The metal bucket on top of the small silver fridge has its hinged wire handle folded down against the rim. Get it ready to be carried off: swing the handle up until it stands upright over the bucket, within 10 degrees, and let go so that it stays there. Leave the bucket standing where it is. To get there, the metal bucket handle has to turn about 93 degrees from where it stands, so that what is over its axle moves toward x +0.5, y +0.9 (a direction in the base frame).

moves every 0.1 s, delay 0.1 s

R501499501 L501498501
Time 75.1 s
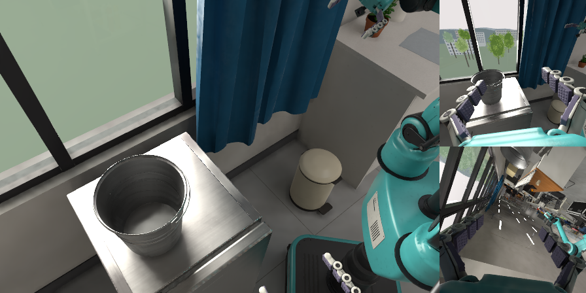C552 R588627461427514433567529432116e669609403 L535653298462509592589478539116e628612311

R496503502502500500500
R488510503504500501489
R475520505508501501500
R462530507512501502482
R453537507515501502500
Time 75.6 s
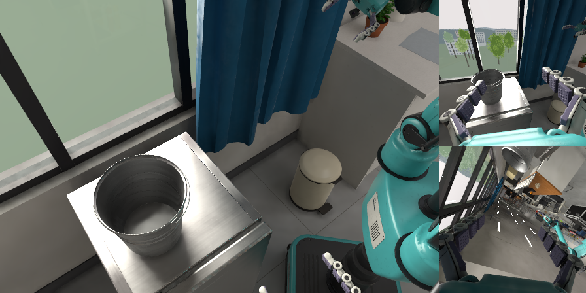C552 R583631462427516434567533434107e669608405 L535653299462509592589478539116e628612311

R448541506517501502491
R446543503518501502500
R445543500518501502492 L502499500
R445542497518501502500
R444542495518500502492
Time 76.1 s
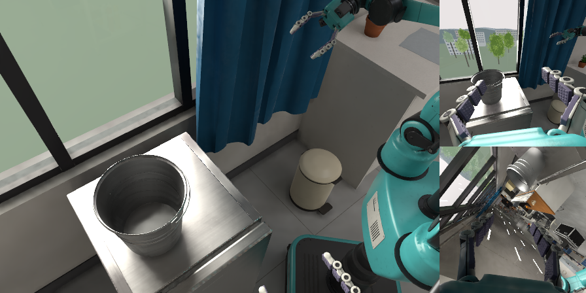C552 R562648463426528439566550443083e667607415 L535653299462509592589478539116e628612312

R445541492518500502500
R445541489518499502492
R446540485518499502500
R447540482518498502492
R448540478517498502500
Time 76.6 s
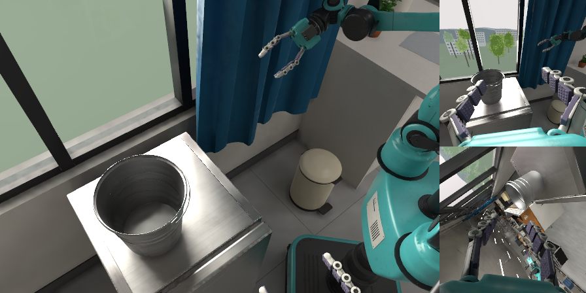C552 R539665459426540446565563458064e661606424 L535653299462510592589478539116e628612311

R449539475517497502492
R450538471517497502500
R451537468517497502492
R454537464517496502500
R456536461516496502500
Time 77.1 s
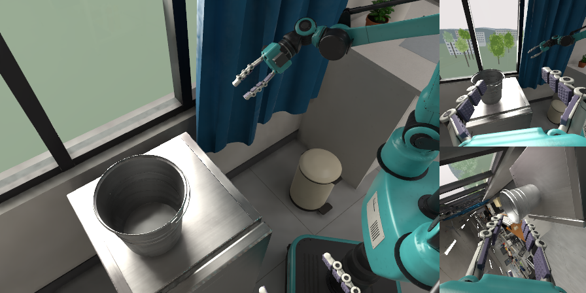C552 R517682447427550453564573478044e647608431 L535653298462510592589478539116e628612311

R458535457516495502500
R460534455516495502500
R463533452515494502500
R466532449515494502500
R469531446514494502500
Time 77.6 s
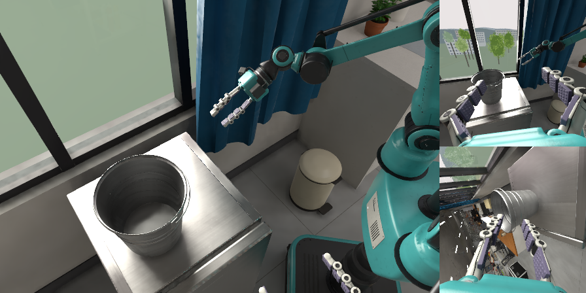C552 R502695431429557459563577497044e637611431 L535653298462509592589478539116e628612312

R471529444514494502500
R474527443513494502500
R477525443512494503500
R483521450509494503500
R489515461507495502500
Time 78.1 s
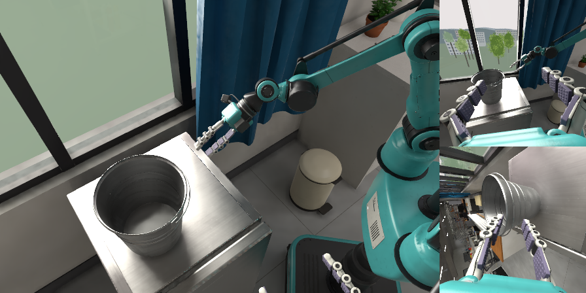C552 R490707408430562464560578516044e625615426 L535653298462509592589478539116e628612312

R494509475
hold
hold
hold
hold
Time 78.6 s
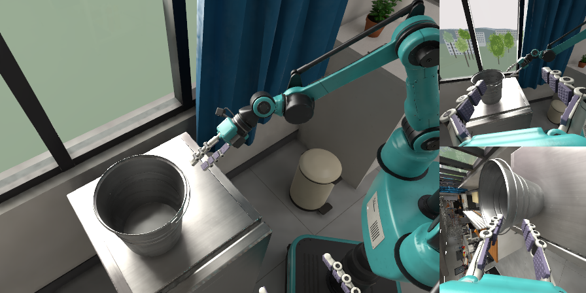C552 R488711400431563464559578522044e620617422 L535653298462509592589478539116e628612312

hold
hold
R502497502
hold
R502497502
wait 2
R497501499
R492505496
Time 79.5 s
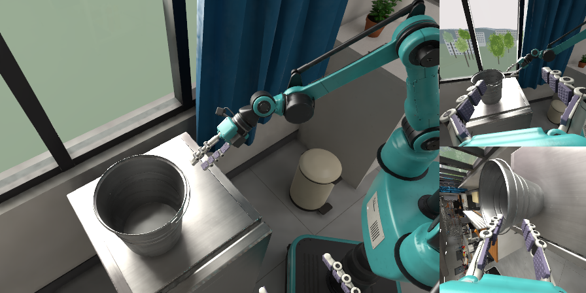C552 R488710400431563464559578522044e620617423 L535653298462509592589478539116e628612312

R485511492
R479516489
R476518488500499501500
R477518488
R481515490
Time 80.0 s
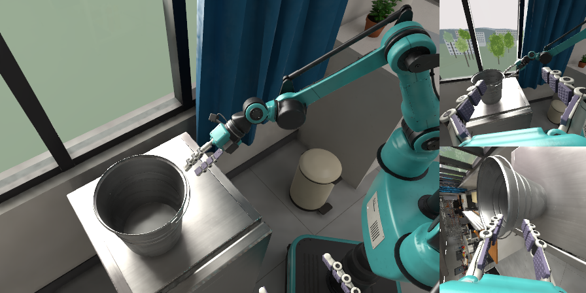C552 R482715397431562464559578522044e613621421 L535653298462509592589478539116e628612312

R485513492500500500500
R490509495
R493505497
R497500498502500499500
R499494499504500498500
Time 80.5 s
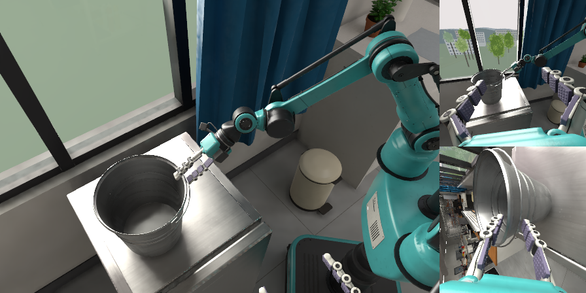C552 R475721393431562464558578523044e606626420 L535653298462509592589478539116e628612312

R501488500506500498500
R503484500506500499500
R503481501506500501500
R503480501506500503500
R503480500506500504500
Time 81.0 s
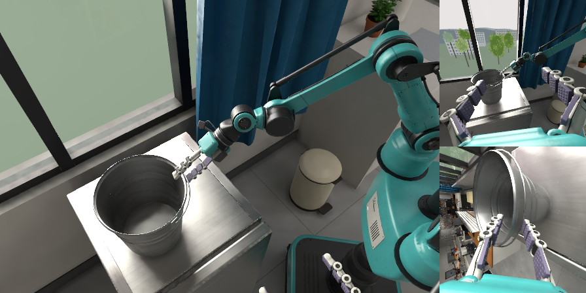C552 R475717393432566469559575529045e610624419 L535653298462509592589478539116e628612312

R502480498506499505500
R501478497507499506500
R500475495508498507486
R497472491511496508500
R494468487513493510473
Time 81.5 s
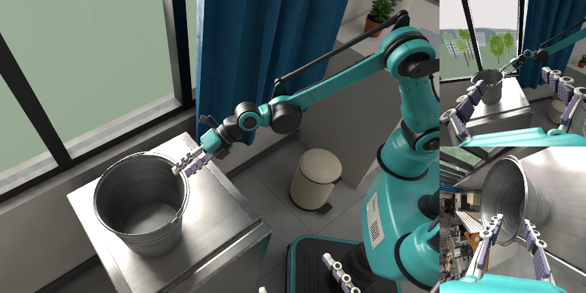C552 R475709392428564473554576536045e613621418 L535653298462509592589478539116e628612312

R490466483515490511500
R487466480515488511480
R484468476514485509500
R481471473513484508500
R478475470511482506500
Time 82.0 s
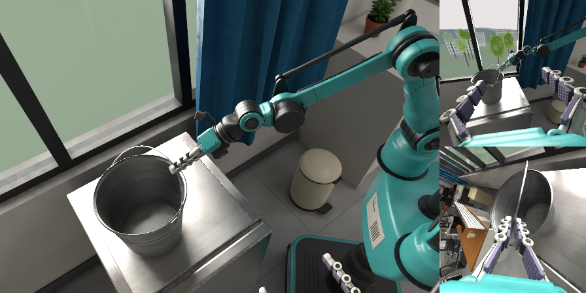C552 R470696384423559475536572559008e615620415 L535653298462509592589478539116e628612312

R476479468510482505500
R477484470507483503500
R481488473505485501500
R486492480503489501500
R491495487502492500500
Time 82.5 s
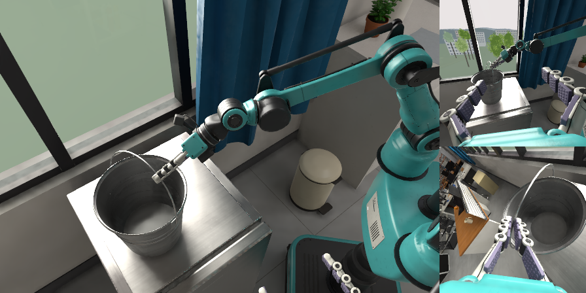C552 R461690373427559466519566573008e609625413 L535654298462509592589478539116e628612312

R496497493
hold
hold
hold
hold
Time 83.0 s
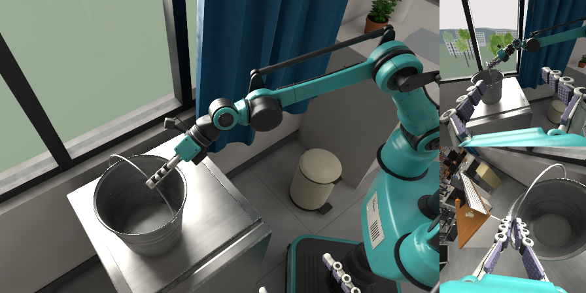C552 R459689369430560462514565575008e606627412 L535653298462509592589478539116e629612312

R501498501500500501516
hold
hold
hold
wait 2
R504496503500500500520
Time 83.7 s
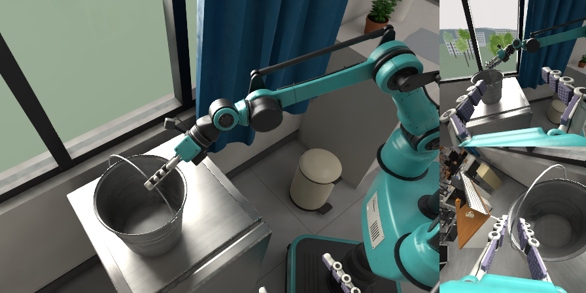C552 R459689369429560462514565575024e606627412 L535653298462509592589478539116e628612312

R507493504
R514487508500500500518
R524479513
R533471518500500500514
R541465523
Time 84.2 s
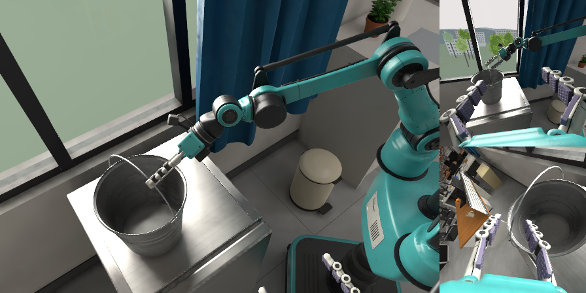C552 R463685371429560462514564575057e612622414 L535654298462509592589478539116e628612312

R544462524500500500516
R543464524
R536469520
R527477514 L501498501
R517485509
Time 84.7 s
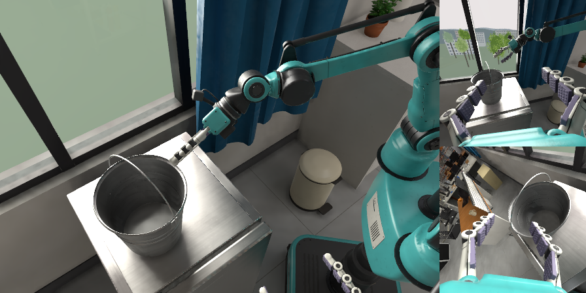C552 R479672380429560462514564575080e629613418 L535653298462509592589478539116e628612312

hold
hold
hold
hold
hold
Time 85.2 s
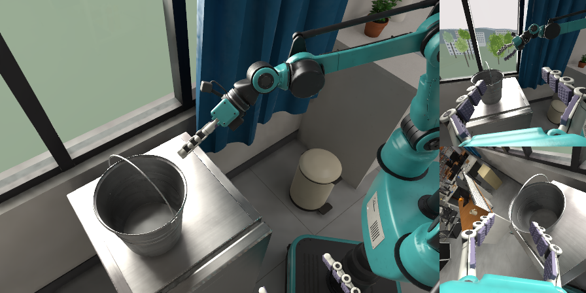C552 R481670381430560462514564575080e631612419 L535653298462509592589478539116e628612312

hold
hold
hold
hold
hold
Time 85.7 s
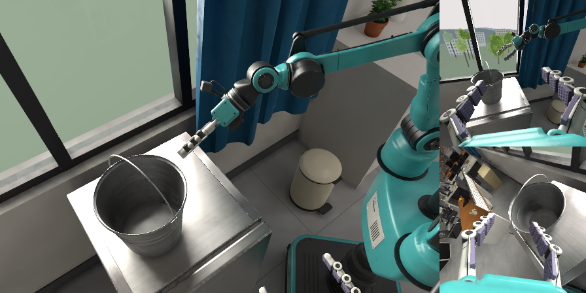C552 R481670381430560462514564575080e631612419 L535653298462509592589478539116e628612312

done
